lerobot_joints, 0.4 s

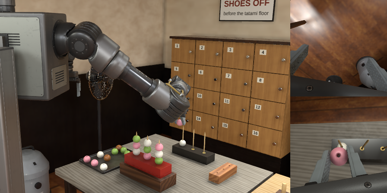R joints 17 49 -8 88 -52 -50 -93, 574 -561 179, 55 -23 -80, -39 -92 0, 31. L joints 51 -16 -14 60 4 -113 18, 650 44 276, 0 0 -100, 0 100 0, 110. Torso joints 930. Camera -961 -617 658, 96 14 -23, 15 -99 1
{"right_j1.pos": 16.9, "right_j2.pos": 49.2, "right_j3.pos": -7.8, "right_j4.pos": 87.7, "right_j5.pos": -51.7, "right_j6.pos": -50.0, "right_j7.pos": -92.9, "right_grip.pos": 28, "left_j1.pos": 51.4, "left_j2.pos": -15.9, "left_j3.pos": -14.1, "left_j4.pos": 59.6, "left_j5.pos": 3.6, "left_j6.pos": -112.8, "left_j7.pos": 17.7, "left_grip.pos": 100, "t1.pos": 930.3}

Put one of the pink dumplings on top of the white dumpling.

{"right_j1.pos": 17.7, "right_j2.pos": 49.3, "right_j3.pos": -8.3, "right_j4.pos": 86.2, "right_j5.pos": -50.6, "right_j6.pos": -49.4, "right_j7.pos": -94.2, "right_grip.pos": 20, "left_j1.pos": 51.5, "left_j2.pos": -16.0, "left_j3.pos": -14.0, "left_j4.pos": 59.4, "left_j5.pos": 3.6, "left_j6.pos": -112.7, "left_j7.pos": 17.7, "left_grip.pos": 100, "t1.pos": 930.4}
